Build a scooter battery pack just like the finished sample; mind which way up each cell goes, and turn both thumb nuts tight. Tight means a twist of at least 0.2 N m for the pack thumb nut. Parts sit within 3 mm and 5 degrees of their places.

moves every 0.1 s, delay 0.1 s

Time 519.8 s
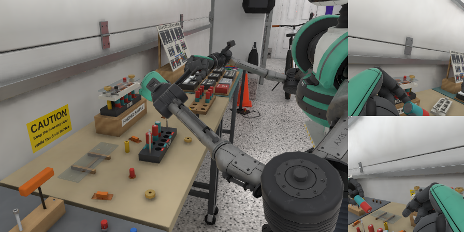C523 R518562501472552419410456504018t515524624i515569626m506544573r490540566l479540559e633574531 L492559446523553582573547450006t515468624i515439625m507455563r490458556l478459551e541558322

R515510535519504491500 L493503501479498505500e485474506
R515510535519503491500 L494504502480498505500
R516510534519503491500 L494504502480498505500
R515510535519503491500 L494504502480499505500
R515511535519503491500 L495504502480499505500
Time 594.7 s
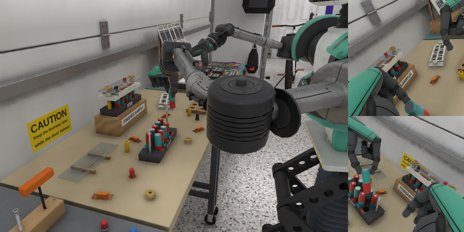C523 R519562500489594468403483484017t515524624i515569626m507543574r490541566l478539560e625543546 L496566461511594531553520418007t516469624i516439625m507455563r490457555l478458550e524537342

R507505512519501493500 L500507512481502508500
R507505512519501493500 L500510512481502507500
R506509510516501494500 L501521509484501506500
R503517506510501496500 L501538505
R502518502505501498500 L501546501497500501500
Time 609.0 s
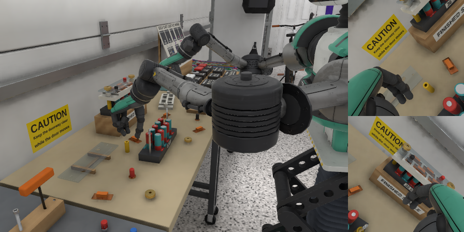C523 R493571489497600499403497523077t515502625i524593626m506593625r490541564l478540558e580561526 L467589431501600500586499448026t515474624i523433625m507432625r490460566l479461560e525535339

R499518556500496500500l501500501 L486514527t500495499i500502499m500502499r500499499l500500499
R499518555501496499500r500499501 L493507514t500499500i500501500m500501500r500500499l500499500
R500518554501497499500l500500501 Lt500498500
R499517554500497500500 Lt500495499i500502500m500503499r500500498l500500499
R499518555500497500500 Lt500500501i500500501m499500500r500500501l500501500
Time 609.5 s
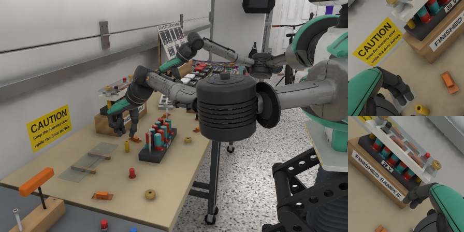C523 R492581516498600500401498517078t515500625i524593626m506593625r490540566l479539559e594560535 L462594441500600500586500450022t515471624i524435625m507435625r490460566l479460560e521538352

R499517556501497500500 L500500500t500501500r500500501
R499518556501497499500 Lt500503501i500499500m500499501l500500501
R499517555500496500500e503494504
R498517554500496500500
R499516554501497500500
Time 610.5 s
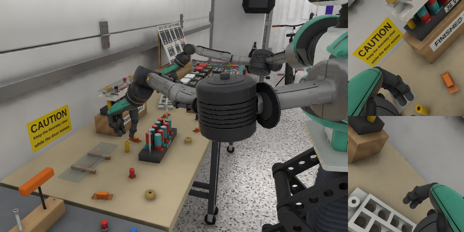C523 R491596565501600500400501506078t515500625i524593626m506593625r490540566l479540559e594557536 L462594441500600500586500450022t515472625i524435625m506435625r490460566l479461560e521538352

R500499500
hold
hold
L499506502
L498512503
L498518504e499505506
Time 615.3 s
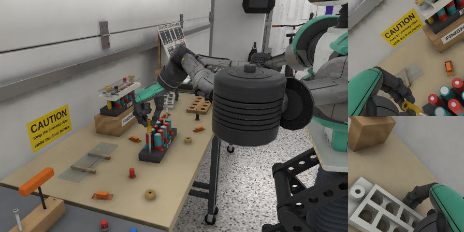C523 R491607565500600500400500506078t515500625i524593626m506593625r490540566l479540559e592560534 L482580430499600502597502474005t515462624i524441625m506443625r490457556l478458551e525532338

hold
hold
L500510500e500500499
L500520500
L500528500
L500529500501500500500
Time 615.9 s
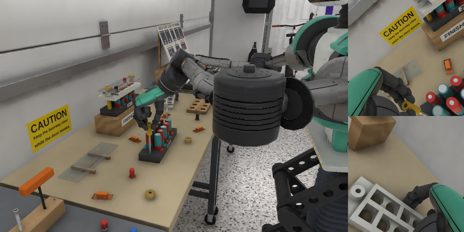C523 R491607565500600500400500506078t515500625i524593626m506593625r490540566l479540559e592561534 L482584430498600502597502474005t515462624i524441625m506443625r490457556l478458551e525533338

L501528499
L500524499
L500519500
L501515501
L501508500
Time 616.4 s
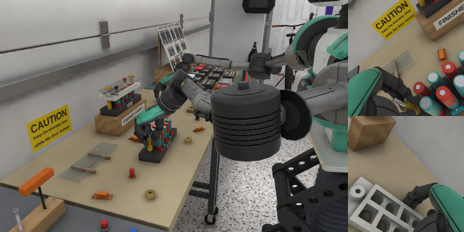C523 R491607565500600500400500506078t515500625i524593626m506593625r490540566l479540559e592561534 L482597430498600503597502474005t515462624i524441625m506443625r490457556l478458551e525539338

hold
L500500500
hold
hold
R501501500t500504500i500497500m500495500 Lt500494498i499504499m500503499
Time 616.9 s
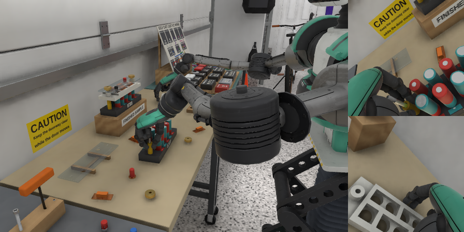C523 R491607565500600500400500506078t515500625i524593626m506593625r490540566l479540559e592560534 L482598430498600503597502474005t515462624i524441625m506443625r490457556l478458551e525540338

R501502499 L500499500t500499500i500500501m500501500
Rt500504500i500497500m500495500 L500498500t500501500i500499500m500499500
Rt500504500i500497500m500495500 L500496500t500501500i500498500m500498500
Rt500504500i500496500m500495500 L500488500t500502499i500498499m500497499e500493499
Rt500504500m500501500 L500478500t500503500i500497500m500497500e499487500
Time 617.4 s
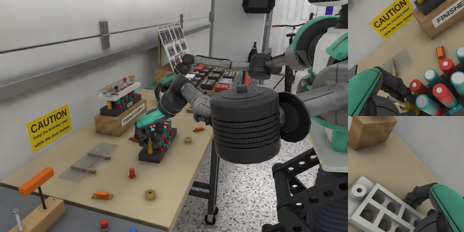C523 R491608565500600500400500506069t515505625i524590626m506588625r490540566l479540559e593561534 L482598430498600503597502474009t515464625i524440626m506442626r490457556l478458551e525539338

Rt500499500i500496500m500501500 L501466500t500507500i500493500m500493500r500502503l501502502
Ri500496500 L501458500i500495500r500501503l500501503
R500499500t500503500i500499500m500497500 L500451499i500498500r500502506l501502506
Rt500511500i499497500m500494500r500500498l500500498 L498451496i500501500r500501503l500500504
Rt501519499i499494500m500491499r500500497 L493462486499499500500l500500502
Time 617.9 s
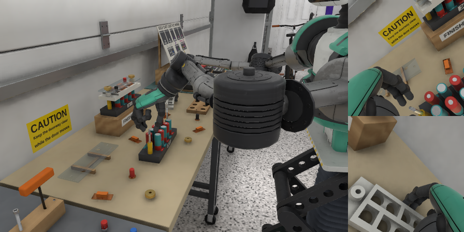C523 R491608565500600500400500506067t515505625i524586626m506588625r490540566l479540559e593561534 L482581430498600503597503474022t515471625i524433625m506435625r490458559l478460554e525532338

Rt501518499i499493500l501500497 L486476475499497499500m501500500r500502503l500500502e507489486
Rt501518499i500491500m500490499r500500497 L479497465499496499500e511497478
Rr500500497l501501498 L476512460500496499500r500501503e513503476
R500497500l501501498 L476522457499495499500r500500502l500500501e513508477
R500494500r500500497l500500498 L475522457499495500500l500500501e514508478
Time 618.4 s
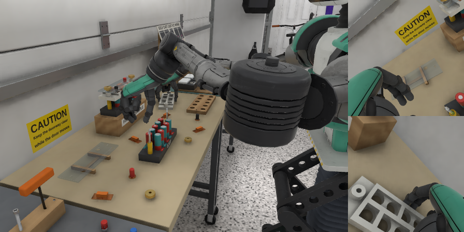C523 R491608565500600500400500506063t516508625i524586626m506586625r490540562l479540556e592561534 L474573417499600502598501479022t515472625i524435625m507434625r490461564l478460558e529529330

R500486500l500500498 L475523457499495500500r500499501e513508481
R500476499500500501500 L476522457500495500500r500499501e512506484
R500463494t500518498r500501497l500501498 L476522457500495500500l501501501
R500455486 L477520459500495500500
R499461470500501500500 L481517466499496500500
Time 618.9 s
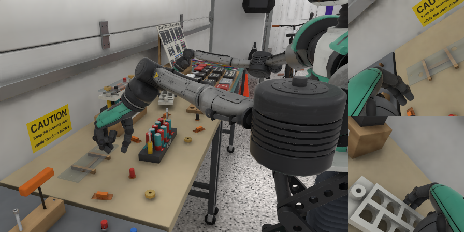C523 R491599564500600500400500506063t516508625i524586626m506586626r490540559l479540553e593558535 L462584396500600501599500487022t515472625i524435625m507434625r490460566l478460559e535532321

R499475456500502499500r500501499l500501499 L487512475
R499486446500503499500e507501503 L493506487
R498488444500503500500
R499488443499503500500t501518499r499501499l500500499 L500499500500499500500
R498487443499503500500
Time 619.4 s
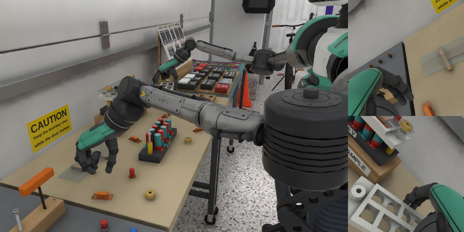C523 R490587543500600501400500509063t515508624i524586626m507586626r490541557l478542551e596557537 L456590385500600500600500491022t515472625i524435625m507434625r490460566l479461560e538534318

R499488443499503499500
R498487444500503500500 L500500500
R498487443500503500500
R498488444500503500500
R498488443
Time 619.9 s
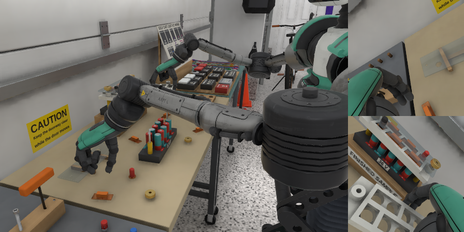C523 R489581515500600500401500515063t515508624i524586626m507586626r490542556l478542551e591560534 L456589385500600500600500491022t515472625i524435625m507434625r490460566l479461560e537534319

R498489443500502499500
R498488443500503500500e472499481
R498488443500503500500
R499487444500503500500
R499488444500503499500
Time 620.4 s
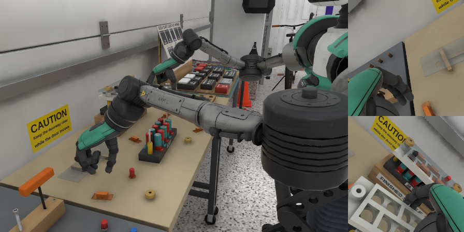C523 R488575486500600500402500520063t515508624i524586626m507586626r490542556l478542551e578561525 L456589385500600500600500491022t515472625i524435625m507434625r490460566l479461560e537534319

R498488444500503500500
R497490444500502500500
R497500448500502500500
R498512455500502500500
R500522473
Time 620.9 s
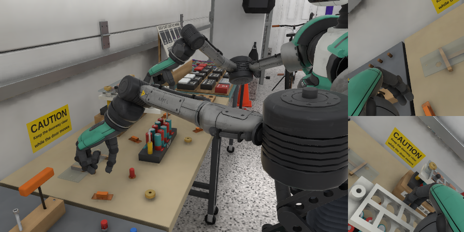C523 R487571459500600500403500524063t515508624i524586626m507586626r490542556l478542551e564560509 L456589385500600500600500491022t515472625i524435625m507434625r490460566l479461560e537534319

R500523490e503508497
R500515500
R500506501
hold
R501499500
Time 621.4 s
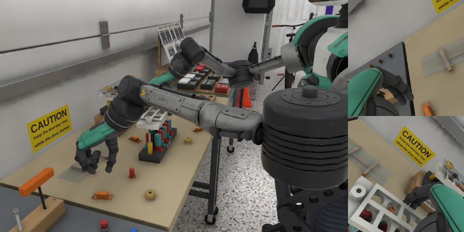C523 R486579452500600500403500526063t515508624i524586626m507586626r490542556l478542551e563562505 L456589385500600500600500491022t515472625i524435625m507434625r490460566l479461560e537534319

hold
Lt500501500i500498501m500501500
Rt502518499m499490498r500501500 Lt500510502i499488503m499508494
Lt500524502i497474502m498521476
Lt500532500i494468499m499522459
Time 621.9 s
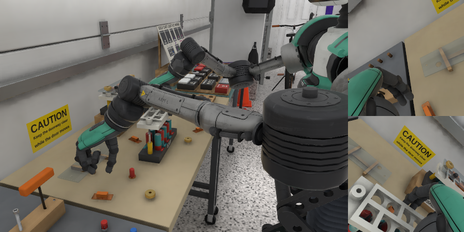C523 R487579452500600500403500525063t515508624i524586626m506586626r490542556l478542551e564563505 L456589385500600500600500491025t515474625i524431627m506436624r490460566l479461560e537534319

Lt501531497i495472496m500513462
Li495484496m501503477
Li496494497m501499489
Lm501499494
Li499499500
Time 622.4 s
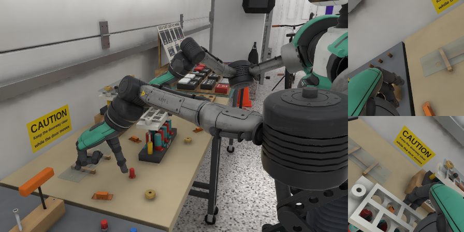C523 R487579452500600500403500525063t516507625i524586626m506585625r490543556l478542551e564563505 L456589385500600500600500491070t515511623i516395624m506457578r490460566l479461560e537534319

hold
Lt500495501i500504501
R500501500t500518498m500491498 L501501500t500489501i500514502
R500503500 L500504500t500484501i500517501
R501505500 L500508500t500487500i500514500
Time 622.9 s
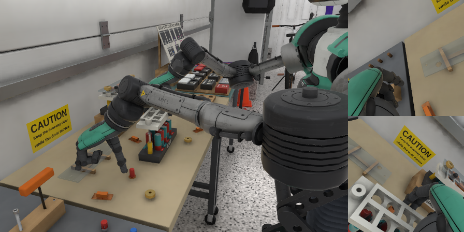C523 R487580452500600500403500525063t516508624i524586626m506585625r490543556l478542551e564563505 L456590385500600500600500491059t516504624i515404625m507457575r490460566l479461560e537535319

R501504500 L500511499t500488500i500512500
R500503500 L501512499t500487500i500513500
R499501500 L501512500t500486500i500513500
R500501500 L500509500t500497500i500502500
R501500499 L500507500i500500501
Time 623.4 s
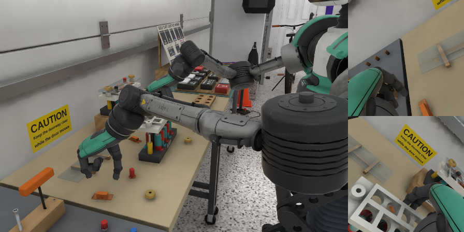C523 R487582452500600500403500525063t516507624i524586626m506585625r490543556l478542551e564564505 L456595385500600500600500491031t516485624i515423625m507457575r490460566l479461560e537536319

Rt499518499m500491499 L500504500t500499500i500502500
R502500500 Li500505500
R502500501 Lt500495500
R501500503 Lt500498500
R500500502 Lt500492499i501508499m500500498r500500499l500500499
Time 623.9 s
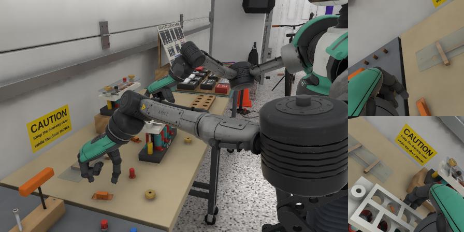C523 R487582452500600500403500525063t515508624i524586626m506586625r490543556l478542551e565564506 L456597385500600500600500492026t516483624i515427625m507457575r490460566l479461560e537537319

R500501500 Lt500498500i499500500m499500500r499500500l500499500
R500502499 Lt499499500i499498500r499500500l500499500
R500501500 Li499496500m500500501r500500501l500500501
R500500500499499500500 Ll500501500
hold
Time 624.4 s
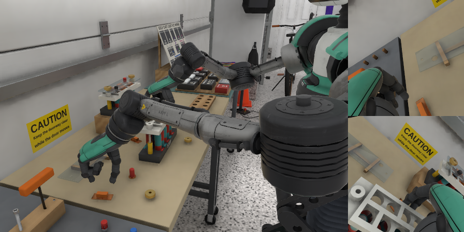C523 R487583452500600500403500526063t515508624i524586626m506586625r490543556l478542551e565564506 L456597385500600500600500491022t515479624i515427625m506457574r490460566l479460560e537537319

hold
R500507500 L499506501
R500515500 L498512501
R500519500 L496520501
R500516500 L495522501e496505506
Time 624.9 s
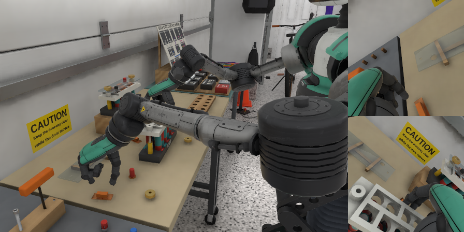C523 R487586452500600499403500525063t515507624i524585626m506585625r490543556l478542551e566566506 L456599385500600500600500491023t515479624i515427625m506457574r490460566l478461560e537538320

R500514500 L497521501500499500500e496505506
R500511500 L499515501e498503503
R501507500t501519499 L501509500e499502501
hold
hold
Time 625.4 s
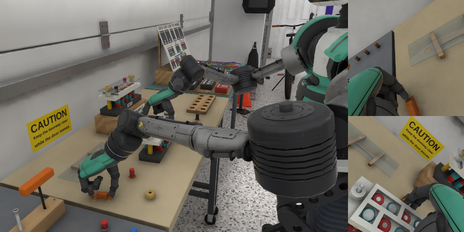C523 R487592452500600499403500525063t515507624i524585626m506585625r490543556l478542551e567568506 L454608385500600500600500492023t515479624i515427625m506457574r490460566l478461560e535540322

hold
R500501500t500509500i499496500m500495500 Lt500495500i500504500
R500500500t500500499i500500501m500499500 L499500500
Rt500499500i500501500m500501500 Lt500495500
R501497500t500499500i500502500m500502500 L500501500t500496500i500504500
R501487500t500499501i500502500m500502500 Lt500496500i500504500
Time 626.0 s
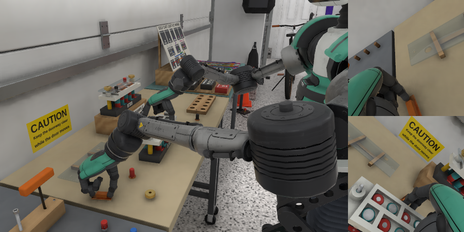C523 R487592452500600499403500525066t515506624i524587626m506586625r490543556l478542551e567568506 L454608385500600500600500492017t515475624i515430625m506457574r490460566l478461560e535540322

R500478502500499500500t500498500i500503500m500503500 Lt500498500i500501500r500500499
R500479512500494500500t500495500i500505500m500505500r500498503l500499503 Lt501495499i501504499m500500498r500500498l501499499
R501487524501487500500t500496500i500503500r501497504e511491524 Lt501492498i501507498m500500497r500500497l501500497
R502496534500482500500i500502499r500498506l501498506 Lt500491498i501508498m500500497r500500497
R502499536500480500500l501499504 L500499501t500489497i501510498m500500497r500500497l501500497
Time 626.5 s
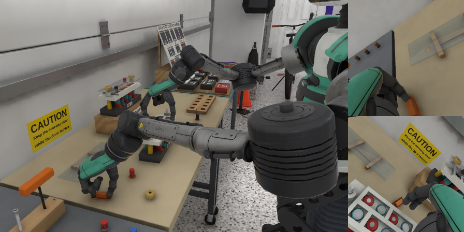C523 R487585456500600500401500517076t515501624i524592626m506592626r490541558l478541553e568565510 L454608385500600500600500492013t515473624i515433625m507457573r490460565l479461558e535540322

R503503537500480499500l500500503 L501491502500501500500m500500497r500500497
R503502536500480500500i500501500r500500502l500500502 L502483504500504500500m500500497r500500497l501499498
R502502536499480500500r500500502 L506480510500510499500t501490498m500500497r500500497l500500498
R503503536499480500500r500500502 L510482518500515497500i501511497m500500497l500500498
R502503537500480500500r500500502l501500501 L513483524501519496500m500500497r500499497l500500498
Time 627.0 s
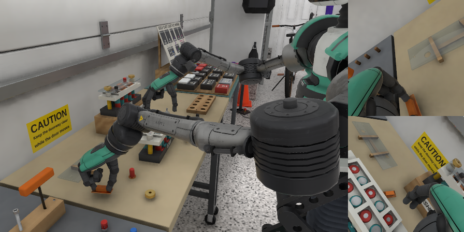C523 R488586474500600500402500482077t515500625i524593625m506593625r490540564l478540558e579563524 L455603387501600500599499486012t515471624i515433625m507456568r490460560l479460555e536538321

R502503538500480500500r500500502 L513483526501520496500
R502503537500480500500 L513484525501520496500m500500497l500499498
R502503537500480500500l500499501 L513484525501520496500
R502502537500479500500 L513484525502520496500m500499498r499499499
R502502537500479500500 L514484525502520496500
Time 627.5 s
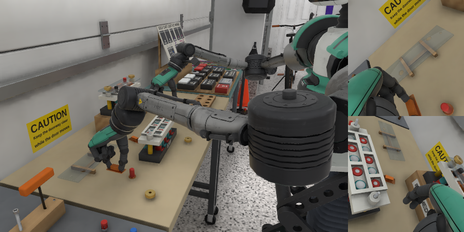C523 R489587493500600500414500450077t515501625i524593625m506593625r490540566l479540559e586561530 L462595399507600500589493455012t515472624i515434625m507456564r490459558l479460552e534536323

R501503536500480500500 L514485525501520496500m500499499l500499499
R501503536500480500500 L513484525501520496500r500499499e492494511
R502502536500480501500 L513484526501520496500
R503503535500480500500 L513484526501520496500
R502502528501484500500 L514484526501520496500
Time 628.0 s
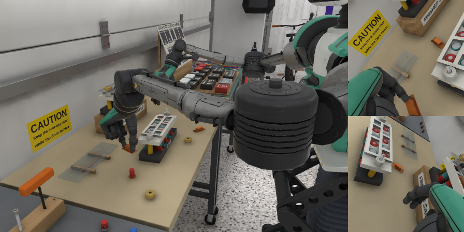C523 R490589511500600500436500423077t515501625i524593625m506593625r490540566l478539560e584558531 L469588412514599498567489427013t515472624i515434625m507455562r490458556l478459551e530534328

R501501520501488500500 L514485525501520496500
R501500511 L514485525501520496500
R501499504500498500500 L514484525501520496500
L514484525501520496500
L514484525501519496500
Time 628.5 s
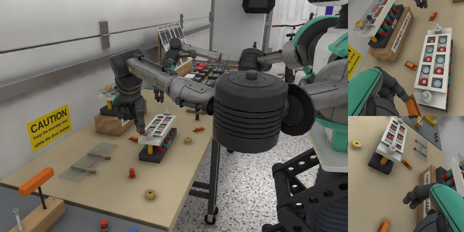C523 R491589520500600500451500413077t515501625i524593625m506593625r490540566l478539560e580555529 L476580425519598494537487408013t515472624i515434625m507455562r490458556l478459551e525534338

L513485525501519496500
L513484525501520496500e492494530
L514485526501520496500
L514485526501520496500
L514489526501520496500
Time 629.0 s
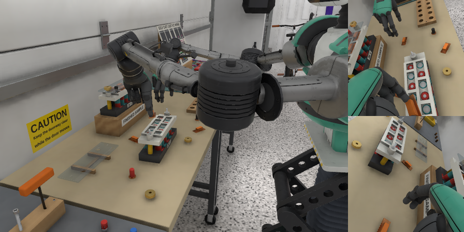C523 R491589520500600500451500413077t515501625i524593625m506593625r490540566l478539560e580555529 L483572437522597488503487401013t515472624i515434625m507455562r490458556l478459551e520532353

L514494525501519497500
L511515520500515497500
L508533513500510498500
L504539506500505499500e501516509
L501531502e501511502
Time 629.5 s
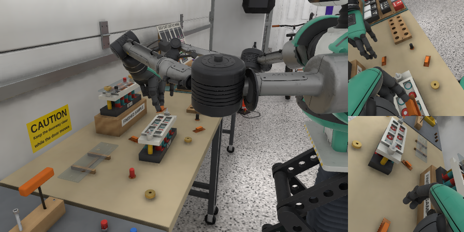C523 R491590520500600500451500413077t515501625i524593625m506593625r490540566l478539560e580555529 L488575448524596483475489404013t515472624i515434625m507455562r490458556l478459551e519535369

L500517500
hold
hold
hold
Rm500499500
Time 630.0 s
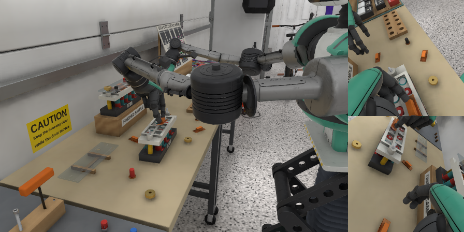C523 R491590520500600500451500413077t515501625i524593625m506593625r490540566l478539560e580555529 L489584448523596483473489404013t515472624i515434625m507455562r490458556l478459551e520538369

Rt500497500i498504500m499487497
Rt500493500i495509500m498464482
Rt500489499i493511499m499457463
Rt500490498i493508498m501467454
hold
hold
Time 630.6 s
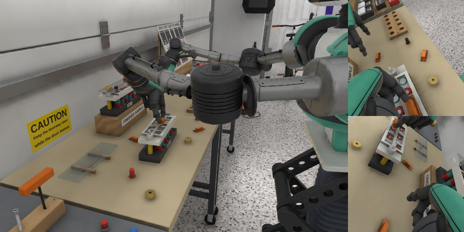C523 R491590520500600500451500413071t515490624i517605624m505548590r490540566l478539560e580555529 L489584448523596483473489404013t515472624i515434625m507455562r490458556l478459551e520538369

hold
Rm500500499
Rt500507502i500498501 L500500500
R500502500t500513502i500493502 L500504500500500499500
R500505500t500517501i500488501 L500508500499500498500
R500508500i500487500 L499509500
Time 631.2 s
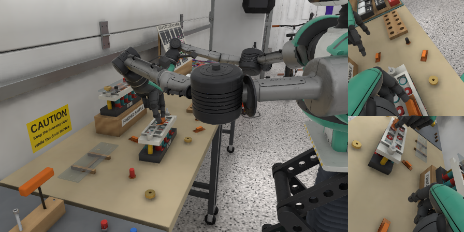C523 R491590520500600500451500413061t515496625i515600625m506544575r490540566l478539560e580555529 L489585448524596483473489404013t515472624i515434625m507455562r490458556l478459551e520539370

R500510500t500510500i500490500 L499506500
R501511500t500511500i500490500 L499503502
R501511500t500515500i500487500 L499502503
R500509500 L499502503
R500508500t500503500i500490500 L499502501
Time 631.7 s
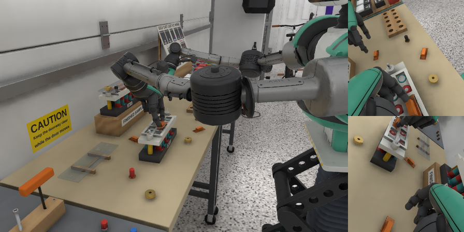C523 R491595520500600500451500413035t515514625i515583626m506544575r490540566l478539560e580557529 L488587449525595482473489404013t515472624i515434625m507455562r490458556l478459551e520539372

Rt500501500i500495500 L501503499504500505500
Rt500501500i500496500 L504503497509500512500
Rt500503499i500497499m500500499 L506502495512500516500
Rt501500500i500499500 L506501495512500517500
Rt500501500i500498500 L505501496509500512500
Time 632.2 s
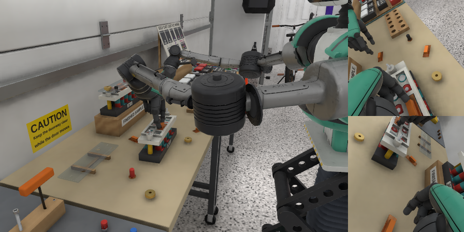C523 R491597520500600500451500413023t515520624i515573625m506544574r490540566l478539560e581558528 L489589448509599493474496404013t515473625i515434625m507455562r490458556l478459551e521542358

Rt500505499i500494499m500500499r500500498l501501499
Rt500501500i500499500m500500501r501500500l501500500
Ri500502500m500500501r500500501
R500500500r500500501l500500501
R500502499 Lt500493498i501505499
